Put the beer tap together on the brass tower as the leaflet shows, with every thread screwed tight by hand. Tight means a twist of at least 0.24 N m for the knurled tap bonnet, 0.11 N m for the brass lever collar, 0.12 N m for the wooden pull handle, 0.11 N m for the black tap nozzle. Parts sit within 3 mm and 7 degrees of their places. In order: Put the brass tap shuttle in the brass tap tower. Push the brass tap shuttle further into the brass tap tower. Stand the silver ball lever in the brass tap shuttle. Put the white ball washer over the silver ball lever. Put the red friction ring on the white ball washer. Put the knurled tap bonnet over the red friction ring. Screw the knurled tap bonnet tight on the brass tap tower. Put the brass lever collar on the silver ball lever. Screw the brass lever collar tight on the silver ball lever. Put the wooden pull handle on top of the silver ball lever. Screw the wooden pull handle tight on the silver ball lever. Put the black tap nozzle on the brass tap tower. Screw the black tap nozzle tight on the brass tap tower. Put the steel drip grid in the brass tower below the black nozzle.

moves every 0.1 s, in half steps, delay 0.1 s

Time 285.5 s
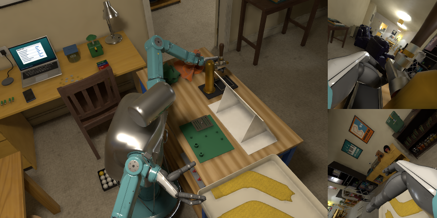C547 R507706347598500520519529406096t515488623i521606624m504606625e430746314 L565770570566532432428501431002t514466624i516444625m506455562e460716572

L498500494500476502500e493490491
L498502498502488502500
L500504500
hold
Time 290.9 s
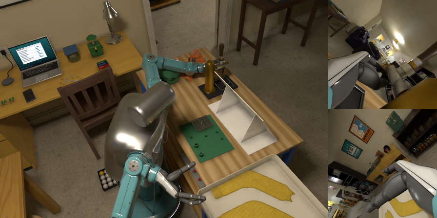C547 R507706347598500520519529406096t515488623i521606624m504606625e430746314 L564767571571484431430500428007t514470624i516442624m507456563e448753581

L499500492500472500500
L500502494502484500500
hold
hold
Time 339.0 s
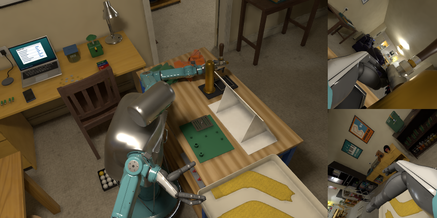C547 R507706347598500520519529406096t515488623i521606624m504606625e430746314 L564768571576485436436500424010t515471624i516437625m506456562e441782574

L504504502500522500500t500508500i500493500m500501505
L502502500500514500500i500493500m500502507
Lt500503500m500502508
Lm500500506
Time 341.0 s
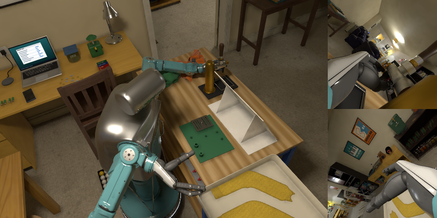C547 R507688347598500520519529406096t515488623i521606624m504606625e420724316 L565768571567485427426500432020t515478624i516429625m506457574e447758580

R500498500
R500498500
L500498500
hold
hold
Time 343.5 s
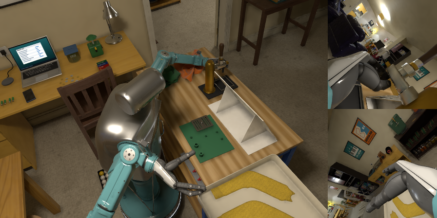C547 R507688347598500520520529406096t515488623i521606624m504606625e419723317 L565767571525485405403500474018t515476624i515431626m506457574e470750581

L502500500500516500500e535518488
L504502500500518500500
L504502498500518500500
L504500498498518500500
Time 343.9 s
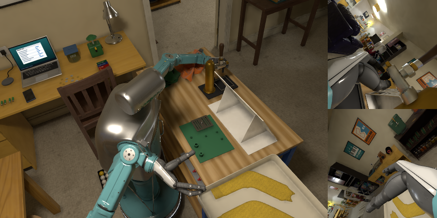C547 R507688347598500520520529406096t515488623i521606624m504606625e419723317 L565768571513484402401500487017t515476624i515431626m506457574e478754578

L504498498500518500500
L504494498502514500500
L502494498
hold
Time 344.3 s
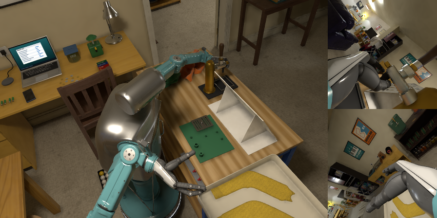C547 R508688347598500520519529406096t515488623i521606624m504606625e419723317 L566767571503485401400500497017t515476624i515431626m506457574e489755573

hold
hold
Lt500497500i500505500
Lt500491500i500506500
L500500500500498500500t500489500i500506500
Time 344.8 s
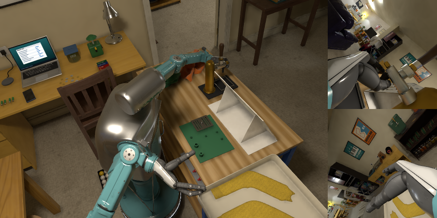C547 R507688347598500520520529406096t515488623i521606624m504606625e419723317 L565767571502485401400500498015t515475624i515433626m506457574e489755573

L500500500500494500500t500496500i500506500e485484513
L498500502500482498500t500499499i500503499e456462529
L496498500500470498500t501493498i501508498m500500498
L492498497498458500500t502485495i502513495m500500497
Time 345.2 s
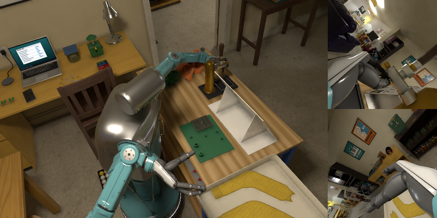C547 R507688347598500520520529406096t515488623i521606624m504606625e419723317 L565767571511485402401501489009t515472624i515439625m506457574e485751576

L490498497498446500500t502480493i503518493
L490498495500440500500m500500497
L490498493500432500500t502480494i503518493m500500497
L489498491500426500500m500500497
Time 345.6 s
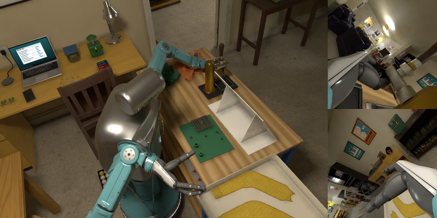C547 R507688347598499520520529406096t515488623i521606624m504606625e419723317 L565767571548484414413501451006t515469623i516441625m506456571e471734582

L491500491500434502500m500500497
L495500492500450502500t503481494m500500497
L498502494500470500500
Lm500500497
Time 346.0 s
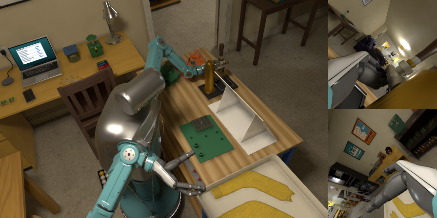C547 R507688347598500520519529406096t515488623i521606624m504606625e419723317 L564767571580485442441500419005t515469624i516440625m506456567e465725582

L500500498
Lm500500497
hold
Lt501488497i502512496
Lt500497499i500503499m500500501
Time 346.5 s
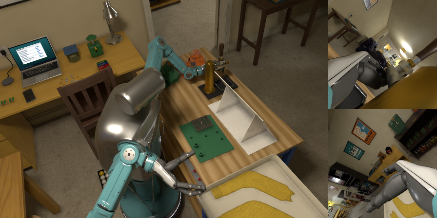C547 R507688347598500520520529406096t515488623i521606624m504606625e419723317 L564767571581485444443500418005t515469624i516440625m506456564e465725582

L502500500500502500500t500501500i500499500
L502500500500506500500t500502500i500499500
L504500502500518498500t500502500i500499500
L508498507500544498500t500502500i500498500e522504498
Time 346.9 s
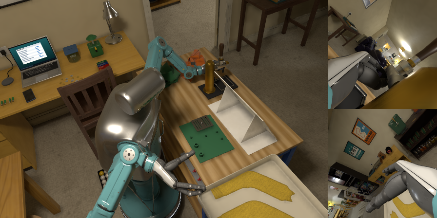C547 R507688347598500520520529406096t515488623i521606624m504606625e419723317 L564767571579485441440500420008t515470624i515438625m506456565e465725582

L511496509500568498500t500505500i500494500m500500502
L512500507500572502500t500505500i499493500
L510502505500566502500m500500507
L510500505500560502500t500501500i500498500
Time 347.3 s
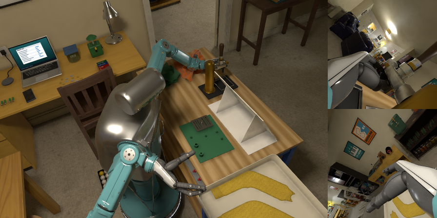C547 R507688347598500520520529406096t515488623i521606624m504606625e419723317 L565766571545484412411501454016t515475624i515432625m506456567e470730582

L510502505500556502500m500500505
L508504505500546502500
L506508504500536502500m500500502
L504502500502522502500m500500502
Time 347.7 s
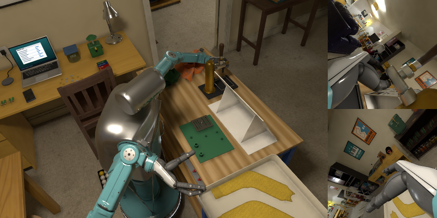C547 R507688347598500520520529406096t515488623i521606624m504606625e419723317 L565767571509484402400501490017t515476624i515430625m506457572e481750578

L502500496502510502500
L500498500
hold
hold
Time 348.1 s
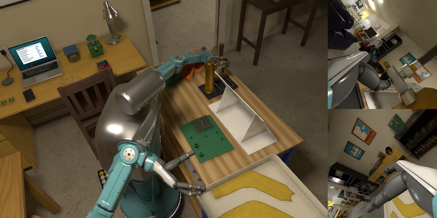C547 R507688347598500520520529406096t515488623i521606624m504606625e419723317 L566767571502485401400500498017t515476624i515430625m506457574e490755573

hold
hold
L500500500500498500500t500495500i500506500
Lt500490500i500511500
L498500502500494500500t500496500i500505499e485484511
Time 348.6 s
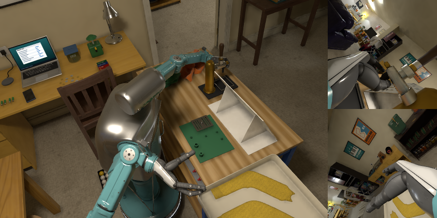C547 R507688347598500520520529406096t515488623i521606624m504606625e419723317 L566767571503484401400500497016t515475624i515431625m506457574e489755573

L496500502500482498500t501490498i501510497m500500497e454462529
L494500500500470498500t502483494i502513494
L492500499500458500500t502481494i502514495m500500497
L492498497500448500500t502481494i503516494m500500497
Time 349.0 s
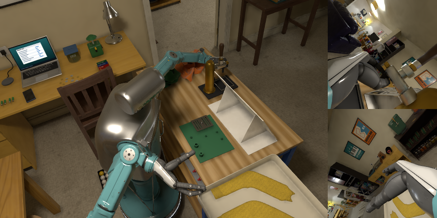C547 R507688347598500520520529406096t515488623i521606624m504606625e419723317 L565767571514484402401501485007t515470624i516440624m506456572e481748579

L492498495500440502500m500500497
L490498495498432500500m500500497
L488498493498426500500m500500497
L491500491500434500500m500500497
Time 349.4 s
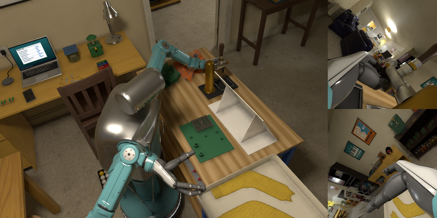C547 R507688347598499520519529406096t515488623i521606624m504606625e419723317 L565767571554484417416500445006t515470624i516441624m507456569e469730582

L495500492500450500500
L496500496500470500500m500500497
hold
hold
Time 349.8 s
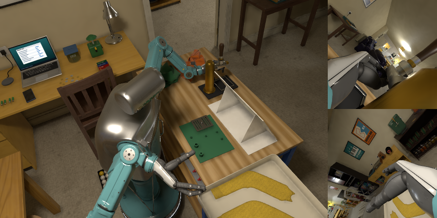C547 R507688347598500520519529406096t515488623i521606624m504606625e419723317 L564767571581485443442500418006t515469624i516440624m507456566e466725582

L502500498500500500500m500499498
hold
L500500500
Lt501488496i501511496
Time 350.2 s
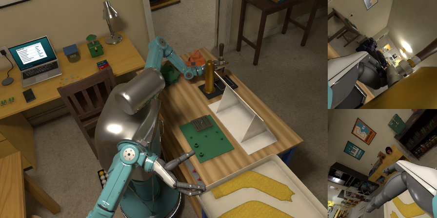C547 R507688347598500520520529406096t515488623i521606624m504606625e419723317 L564767571581485444443500418006t515469624i516440624m507455563e466725582

Lt500497499i500503499m500500501
L502500500500502500500t500501500i500499500
L502500500500506500500t500501500i500499500
L504500502500518498500t500502500i500498500
L508498505500546498500t500502500i500498500
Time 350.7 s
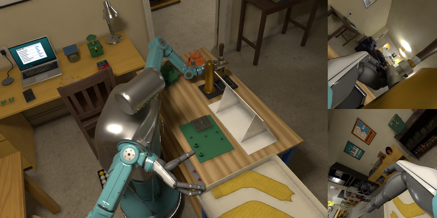C547 R507688347598500520520529406096t515488623i521606624m504606625e419723317 L564767571579485441440500420009t515471624i516438624m507455563e466725582

L511498509500568498500t500504500i500497500
L511502509500572502500t500503500
L510502505500564502500
L508502505502558502500
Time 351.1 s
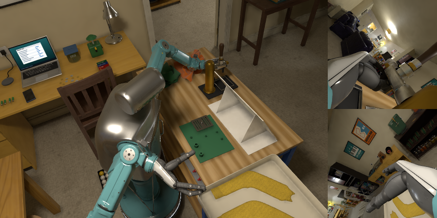C547 R507688347598500520520529406096t515488623i521606624m504606625e419723317 L565766571545484412411501454014t515474624i516435624m507455564e470731582

L510500505502556500500i500499500m500501501
L508502505500548502500i500498500m500501505
L508506503500538502500t500501501i499497501m500500506
L504504498500522502500m500500506
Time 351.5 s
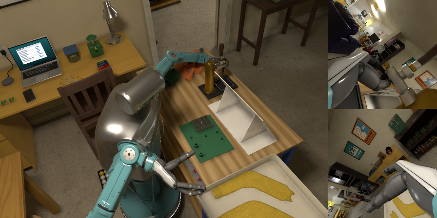C547 R507688347598500520520529406096t515488623i521606624m504606625e419723317 L565767571509484402400501491014t515474624i516434625m507456566e482750578

L502502498500508502500i499498501m500500502
Li500499500m500500502
Lm500500502
hold
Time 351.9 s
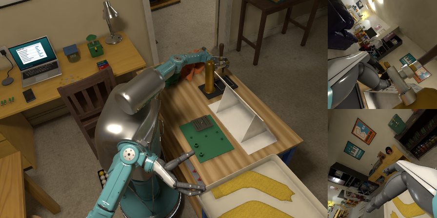C547 R507688347598500520520529406096t515488623i521606624m504606625e419723317 L566767571503484401400500497017t514476625i515431626m507456570e490755573

Lm499500502
Lm499500502
hold
Lm500500502
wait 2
Lt501494500i500505500
Li500510500
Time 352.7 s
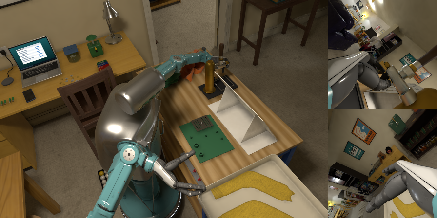C547 R507688347598500520520529406096t515488623i521606624m504606625e419723317 L566767571503484401400500497017t514476625i515431625m506456574e490755573

L500500502500498500500t500494500i500510500
L500500502500496500500t500499500i500506500
L498498502500484500500t500496499i500502499
L494498500500470498500t501488497i501508497m500500498
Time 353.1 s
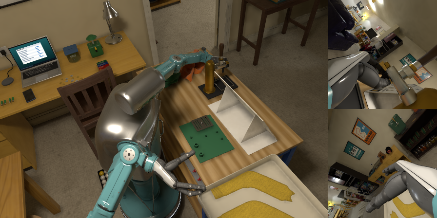C547 R507688347598500520520529406096t515488623i521606624m504606625e419723317 L566767571504484401400500496009t515472625i515440626m506456574e489755574

L490498499500460500500t502480494i503514494m500500497
L490498497500448500500t503478493i503517493
Re498500500 L492498495500440500500t503478493i504519493m500500497e449402516
L490498495500432500500i503518493m500500497
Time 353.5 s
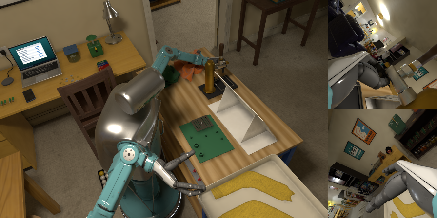C547 R507688347598500520520529406096t515488623i521606624m504606625e419723317 L565767571531484406405501468006t515470624i516441625m506456572e474739582

L488498493498426500500m500500497
L491498491500434500500m500500497
L495498492500448500500
L498500494500468500500t502480493i502517493m500500497
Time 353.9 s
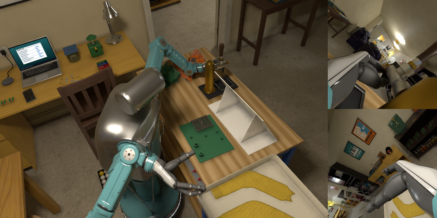C547 R507688347598499520519529406096t515488623i521606624m504606625e419723317 L564767571573485433432500427006t515469625i517441625m506456569e466725582

hold
Li502516494m500500497
L502500500
Li502518493m500500497
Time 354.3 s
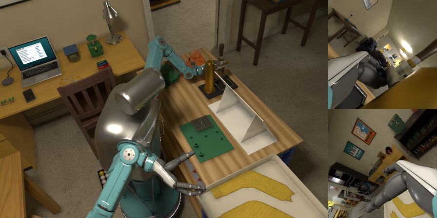C547 R507688347598500520520529406096t515488623i521606624m504606625e419723317 L564767571581485444443500418006t515469624i516441625m506456566e466724582

Lt502486496i502513495m500500499
Lt501496499i501504499m500500501
Lt500501500i500499500
L502500500500506500500t500501500i500499500
L504498502500516500500t500501500i500498500
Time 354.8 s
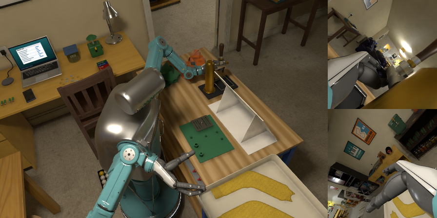C547 R507688347598500520520529406096t515488623i521606624m504606625e419723317 L564767571581485443443500418008t515471625i516439625m506456565e466725582

L508498505500542498500t500502500i500498500
L512498507500566498500t500506500i500493500m500500502
L511502509500572500500i499493500m500502504
L510502507500566502500m500502504
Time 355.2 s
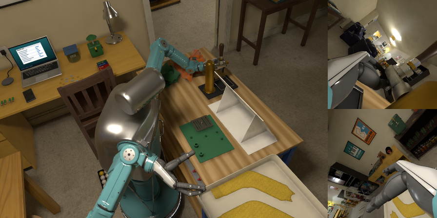C547 R507688347598500520520529406096t515488623i521606624m504606625e419723317 L565766571556484419418501443014t515475625i516435625m506456566e468728582

L508502503500560502500t501500500m500502504
L510500503500556502500t500499500m500500502
L508502505502548502500m500500502
L508506505502538502500m500500502
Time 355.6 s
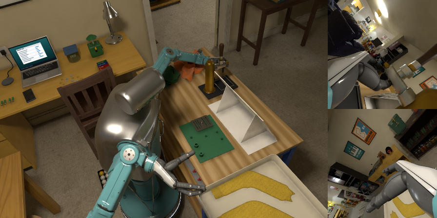C547 R507688347598500520520529406096t515488623i521606624m504606625e419723317 L565766571517484403401501483017t515476625i515431625m506458570e477744580

L504504500500524502500m500500502
hold
Lm500499501
Lm500499501
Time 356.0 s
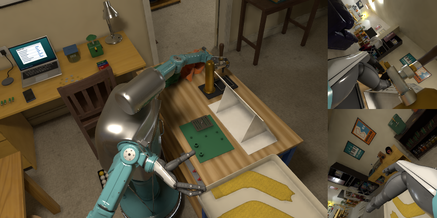C547 R507688347598500520520529406096t515488623i521606624m504606625e419723317 L566767571503484401400500497017t515476625i515431625m506458572e490755573

Lm500499501
Lt500495500i500503500m500499502
Lt500494500i500509500
Lt500494500i500510500
L500500500500498500500t500495500i500505500
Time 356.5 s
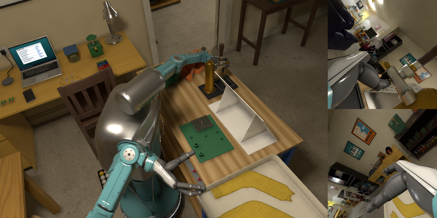C547 R507688347598500520520529406096t515488623i521606624m504606625e419723317 L565767571503484401400500497012t515473625i515433625m506457574e490755573

L500500500500494500500t500498499e481480515
Re502500500 L498500502500480500500t501491498i501506498m500500498
L496498502500468500500t501484495i502514495m500500497
L492498499500458500500t502478493i503518493m500500497
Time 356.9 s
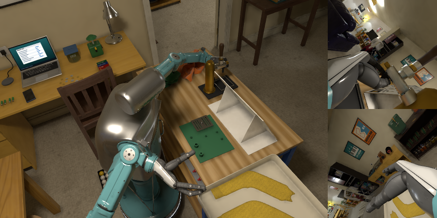C547 R507688347598500520520529406096t515488623i521606624m504606625e419723317 L566767572509484402400500491009t515472625i516440625m506457574e485751577

L492498497500448500500m500500497
L490498495500438500500t503478493i503518493m500500497
L488498493500430500500m500500497
L489498491500426500500m500500497
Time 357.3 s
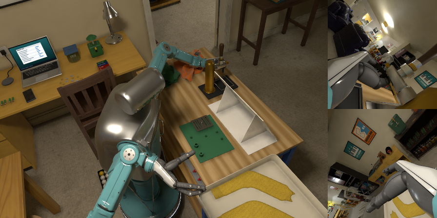C547 R507688347598500520520529406096t515488623i521606624m504606625e419723317 L565767571544484412410500455006t515470624i516441625m507456570e471733582

L493500491500436500500m500500497
L495500492500452500500
L498500496500472500500m500500497
hold
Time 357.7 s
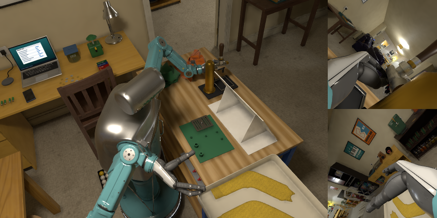C547 R507688347598500520519529406096t515488623i521606624m504606625e419723317 L564767571579485440440500420006t515469624i516441625m507456567e465725582

hold
Lt502480493i503518493m500499498
hold
Lt501488496i502511496m500500499
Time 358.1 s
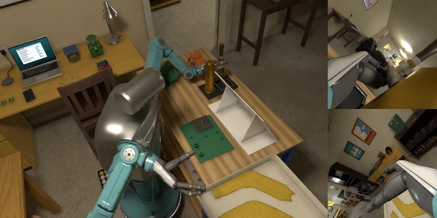C547 R507688347598500520520529406096t515488623i521606624m504606625e419723317 L564767571581485444443500418006t515469624i516441625m507456564e465725582

Lt500498500i500502500m500501501
L502500500500502500500t500501500i500499500
L502500500500508500500t500501500i500498500
L506498502500520498500t500501500i500498500
L510498505500546498500t500502500i500498500
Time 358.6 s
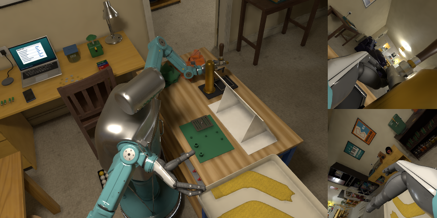C547 R507688347598500520520529406096t515488623i521606624m504606625e419723317 L564767571579485440440500420009t515472625i516439625m507456565e465725583

L511498509500568498500t500506500i499493500m500500502
L511502509500572502500
L510502505500566502500t501505499m500500506
L508502503500560502500t500501500
